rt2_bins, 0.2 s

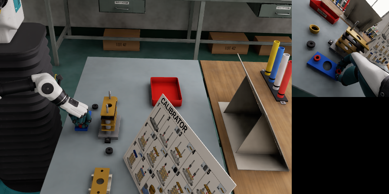R 330 -344 829, 0 0 -100, 99 -10 0, 12, tips 15 32 124, 24 59 126, 6 60 126, -11 42 56, -22 42 51. Base. Camera 498 -1347 1683, 8 81 -58, 100 -8 3

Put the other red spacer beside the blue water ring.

0 128 128 128 128 128 128 218 127 121 129 129 132 129 128 132 129 128 128 128 128 128 128 128 128 128
